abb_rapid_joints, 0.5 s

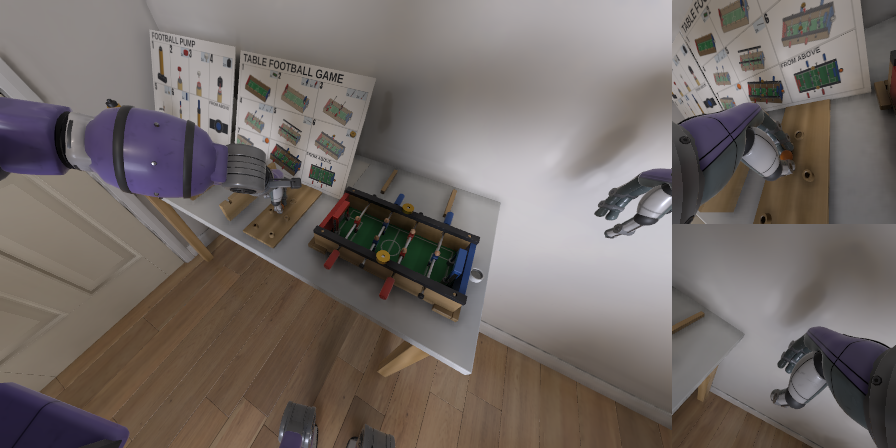R joints 135 78 -107 107 64 -61 53, 541 -393 930, 0 0 -100, 96 -27 0, 34, tips 15 22 124, 23 72 126, 6 72 126, -10 40 66. L joints 127 57 -123 113 40 -61 96, 538 262 806, 0 1 -100, -95 -32 0, 14, tips 15 -30 124, 24 -58 126, 7 -60 125, -10 -40 65. Torso joints 366. Base. Head 14 52. Camera 178 19 1238, 60 15 -78, 25 -97 0
T_ROB_R: MoveAbsJ [135.3,77.7,-107.0,106.8,63.5,-61.3,52.6], vmax, fine, tool0;
T_ROB_R: g_MoveTo 34.5;
T_ROB_R: Set_thumb [14.7,22.1,124.2];
T_ROB_R: Set_index [23.2,71.7,125.8];
T_ROB_R: Set_middle [6.4,71.6,125.5];
T_ROB_R: Set_ring [-10.1,40.0,66.1];
T_ROB_L: MoveAbsJ [127.3,56.6,-122.8,112.5,40.3,-60.8,95.7], vmax, fine, tool0;
T_ROB_L: g_MoveTo 13.7;
T_ROB_L: Set_thumb [14.9,-30.3,123.9];
T_ROB_L: Set_index [24.0,-57.6,125.7];
T_ROB_L: Set_middle [6.5,-60.4,125.1];
T_ROB_L: Set_ring [-10.3,-40.1,65.3];
Set_torso [365.8];
Set_base [0.0,0.0,0.0];
Set_head [14.2,51.6];

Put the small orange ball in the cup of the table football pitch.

T_ROB_R: g_MoveTo 34.3;
T_ROB_R: Set_thumb [14.8,23.0,124.2];
T_ROB_R: Set_index [23.1,71.3,125.0];
T_ROB_R: Set_middle [6.4,71.5,124.8];
T_ROB_R: Set_ring [-10.1,40.1,65.6];
T_ROB_L: MoveAbsJ [129.7,57.8,-121.5,114.4,43.1,-62.7,93.4], vmax, fine, tool0;
T_ROB_L: g_MoveTo 0.0;
T_ROB_L: Set_thumb [15.7,-38.7,121.9];
T_ROB_L: Set_index [23.1,-52.6,123.8];
T_ROB_L: Set_middle [6.1,-56.9,123.2];
T_ROB_L: Set_ring [-10.3,-40.6,59.6];
Set_base [-0.2,-0.1,0.0];
